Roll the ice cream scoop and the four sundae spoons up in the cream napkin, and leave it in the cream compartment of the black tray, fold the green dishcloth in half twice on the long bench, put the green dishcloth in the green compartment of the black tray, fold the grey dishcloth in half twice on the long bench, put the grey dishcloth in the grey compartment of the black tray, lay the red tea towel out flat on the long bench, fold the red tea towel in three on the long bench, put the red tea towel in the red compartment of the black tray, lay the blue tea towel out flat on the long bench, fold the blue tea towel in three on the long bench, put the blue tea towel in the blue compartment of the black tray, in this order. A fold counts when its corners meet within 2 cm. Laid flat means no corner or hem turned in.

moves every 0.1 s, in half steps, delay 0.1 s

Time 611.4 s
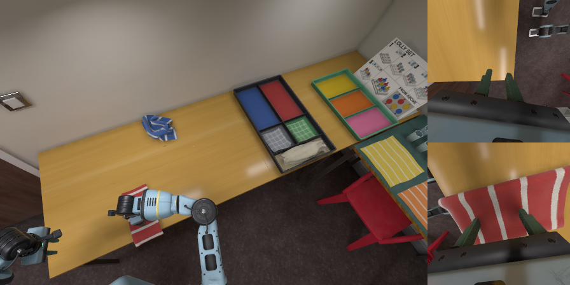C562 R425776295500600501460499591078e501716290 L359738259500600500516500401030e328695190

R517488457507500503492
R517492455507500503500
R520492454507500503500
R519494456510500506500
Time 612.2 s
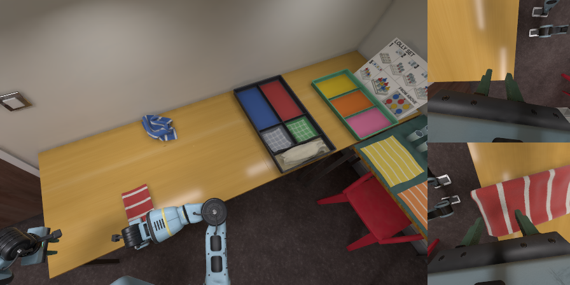C562 R433773276492598518460480590068e510709289 L359738259500600500516500401030e328695190

R510522474521500508495
R507536488522500511500
R503542499522500511500
R497534514524500509500
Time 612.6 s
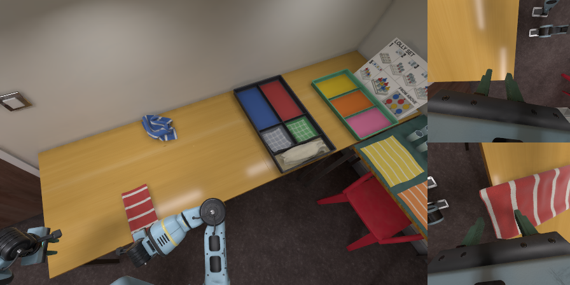C562 R434778272485593534462463585066e509709289 L359738259500600500516500401030e328695190

R490522526526500510500
R487510527522500511500
R491504522516500508496
R498496512509500504500
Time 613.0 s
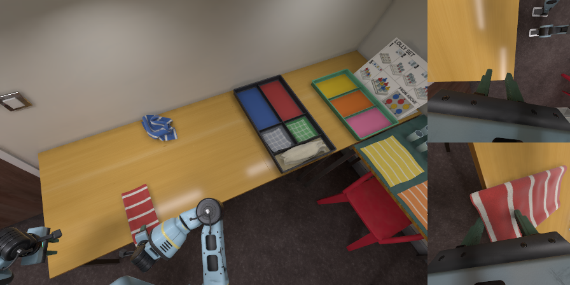C562 R432782277479585549466447577066e506713290 L359738259500600500516500401030e328695190

R501490503504498501493
R501482496e503484497
R502480494500500500493e500482496
R500478494e498480495
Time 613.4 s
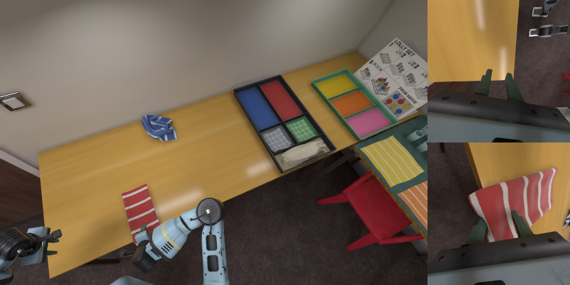C562 R433780277477583551466444575049e507712289 L359738259500600500516500401030e328694190

R502480494498500499496
R503480497
R503486497
hold
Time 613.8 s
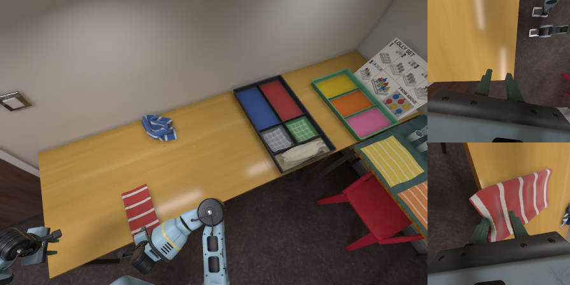C562 R433776276478583551466445576044e507708289 L359738259500600500516500401030e328695190

R500498500
hold
hold
R501502498502500501494
hold
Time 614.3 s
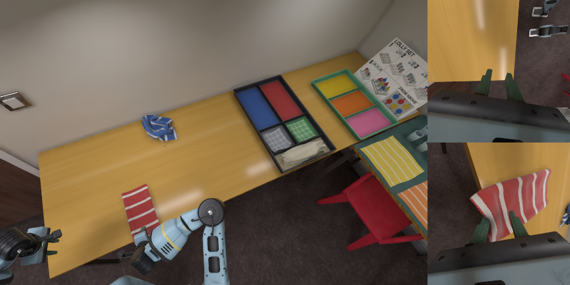C562 R433775276478583551466445576042e508708289 L359738259500600500516500401030e328695190

R501502498500500500494
R501502498
R501504498500500500493
R501504498
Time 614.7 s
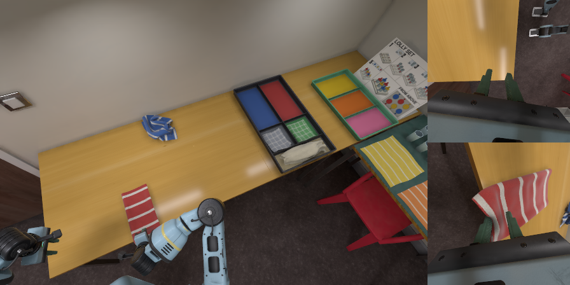C562 R433776275477583551466444576026e507708289 L359738259500600500516500401030e328695190

R501504496500500500494
R501504496
R501504496500502500494
R501504496
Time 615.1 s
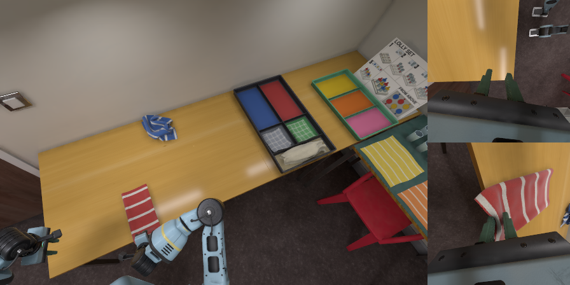C562 R434776275477583551466444576013e507709289 L359738259500600500516500401030e328695190

R501504496500500500495
R502504494
R502504494500500500497
R500504496
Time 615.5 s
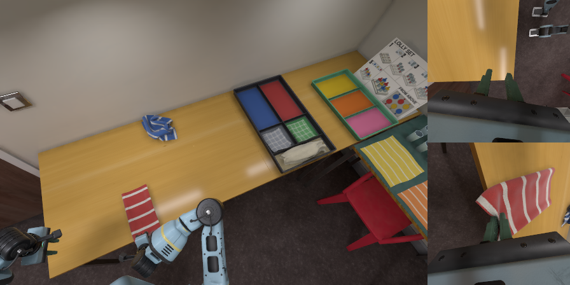C562 R434777274478583551467444576005e506709289 L359738259500600500516500401030e328695190

hold
R501502498
R501502498500500500497
hold
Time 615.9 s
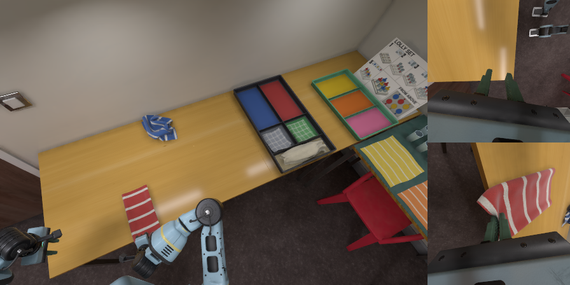C562 R434778273478583552467444576005e506709289 L359738259500600500516500401030e328695190

hold
R498490506
R495476513
R492460521
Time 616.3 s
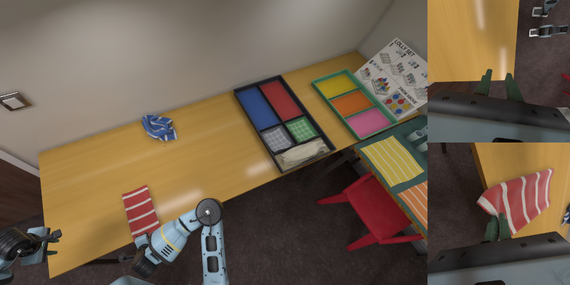C562 R434776274478583551467444576005e506709289 L359738259500600500516500401030e328695190

R490452526500498500500
R488450532498498499500
R484450535e514474492
R484450537e512472492
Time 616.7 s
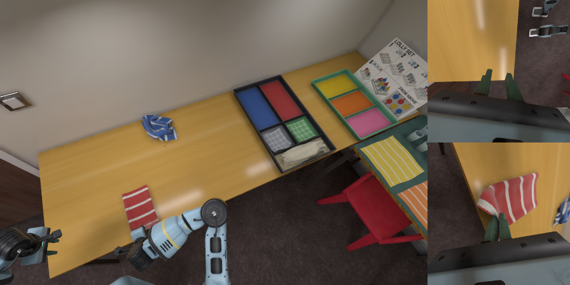C562 R431766280478583550466445576005e510705288 L359738259500600500516500401030e328695190

R486452537498500499500
R486454537
R486452537498500499500
R484452537
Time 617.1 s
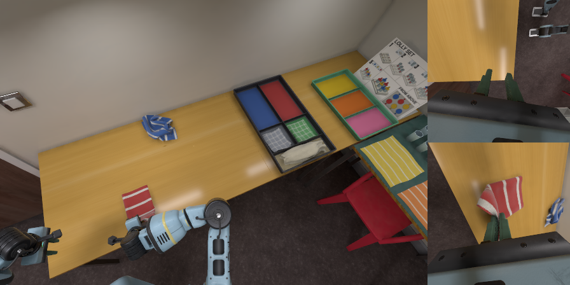C562 R428756288478584550465446577005e512700286 L359738259500600500516500401030e328695190

R480452535498500499500
R481454533
R483452534
R486450535498500499500
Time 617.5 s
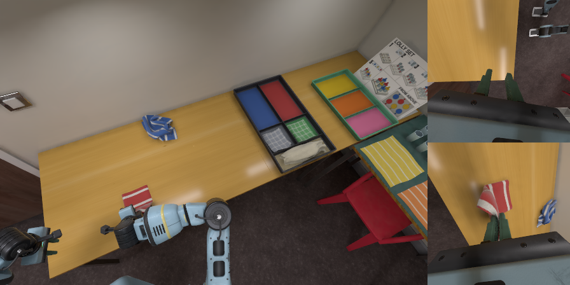C562 R424745296478585548465447577005e511697285 L359738259500600500516500401030e328695190

R488448536e493480491
R486450535e489478489
R485450533498500499500
R485450533
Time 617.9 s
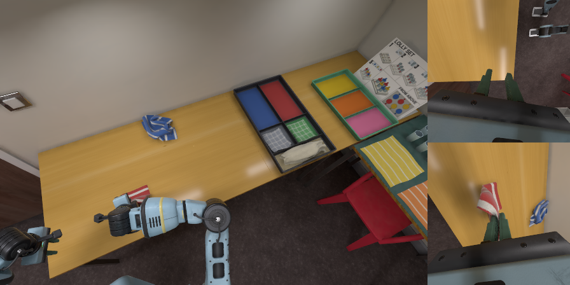C562 R421734303479585547465448578005e510693283 L359738259500600500516500401030e328695190

R484450535
R483452534
R483454532498500499500
R489452528
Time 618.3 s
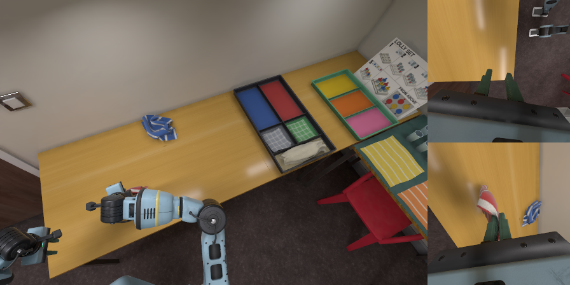C562 R417724311479586546465449578005e505690282 L359738259500600500516500401030e328695190

R497446525
R502440518
R506438513502500501500
R508438512
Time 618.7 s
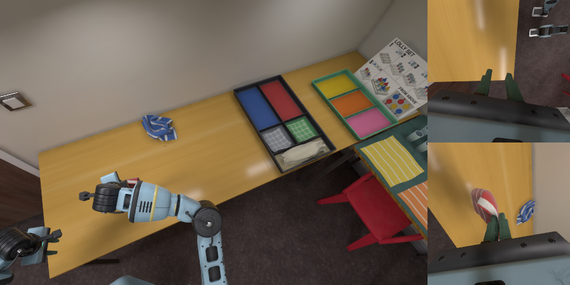C562 R417711316479586546464450579005e501687280 L359738259500600500516500401030e328695190

R509438510502502501500
R509438510502502501500
R508438507503500499500
R510440508
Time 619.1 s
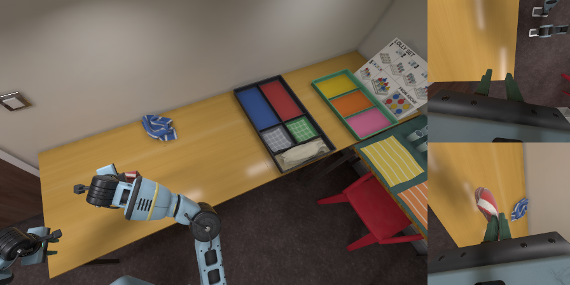C562 R419698318479586547465449578005e499682276 L359738259500600500516500401030e328695190

R512444507504500501500
R511454504
R509468504
R504482501
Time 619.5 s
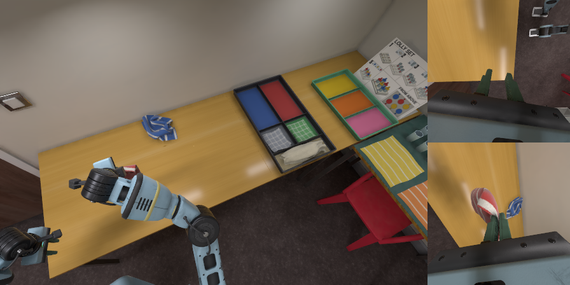C562 R421687319479585549465447577005e498678273 L359738259500600500516500401030e328695190

hold
hold
hold
hold
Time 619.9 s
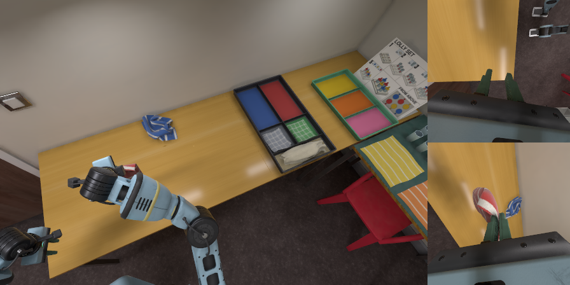C562 R421685319479585549465447577005e497677272 L359738259500600500516500401030e328695190

hold
hold
hold
hold
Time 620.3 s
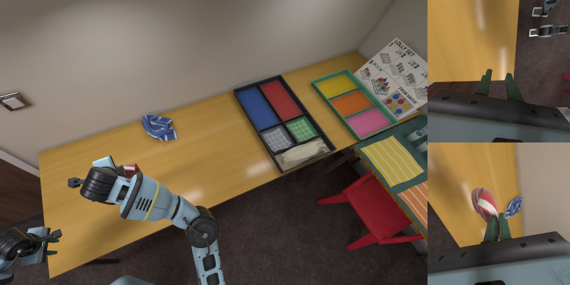C562 R421685319479585549465447577005e497677272 L359738259500600500516500401030e328695190

hold
hold
hold
hold
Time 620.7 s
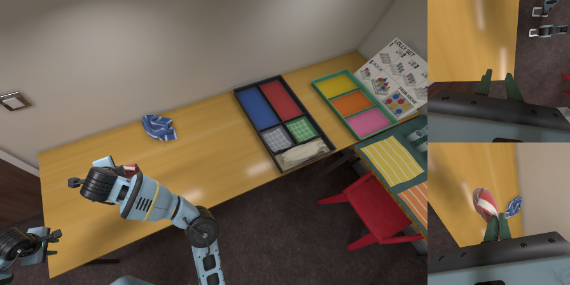C562 R421685319479585549465447577005e497677272 L359738259500600500516500401030e328695190

hold
hold
hold
hold
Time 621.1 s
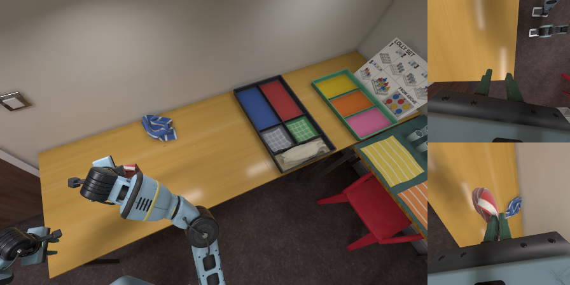C562 R421685319479585549465447577005e497677272 L359738259500600500516500401030e328695190

hold
hold
hold
B501499500
B501497500
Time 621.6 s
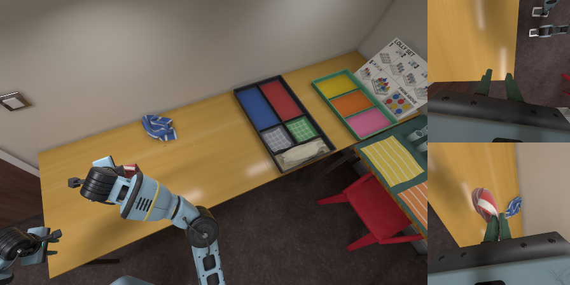C562 R421685319479585549465447577005e497677272 L359738259500600500516500401030e328695190

B501495500
B502494500
R502500501 B502492500
B502491500
